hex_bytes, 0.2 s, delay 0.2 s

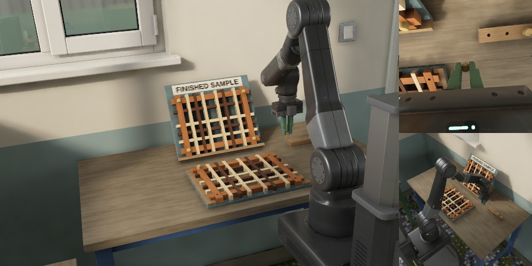R 308 592 1484, 1 100 0, 96 -1 29, 13. Base. Camera 1481, -2 36 93, 100 6 0

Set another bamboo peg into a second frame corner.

71C63F86E800800800FFF800800800
